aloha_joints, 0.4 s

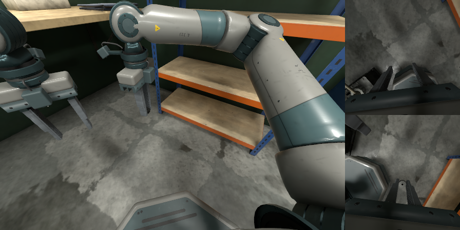R joints 107 16 -83 108 -71 96 -147, 485 9 566, 0 0 -100, 88 -48 0, 25. L joints 104 50 -75 128 -66 105 -78, 432 232 571, 0 1 -100, 33 -94 -1, 70. Torso joints 139. Base. Head -12 44. Camera 134 -16 868, 70 -15 -70, -21 -98 0
[1.821, 0.867, -1.306, 2.239, -1.152, 1.825, -1.361, 0.55, 1.865, 0.278, -1.444, 1.877, -1.243, 1.679, -2.573, 0.19, 0.139, 0.000, 0.000, 0.000, -0.209, 0.768]

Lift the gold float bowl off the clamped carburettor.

[1.823, 0.867, -1.307, 2.239, -1.152, 1.824, -1.360, 0.55, 1.866, 0.279, -1.444, 1.877, -1.243, 1.679, -2.573, 0.12, 0.182, 0.000, 0.000, 0.000, -0.209, 0.768]
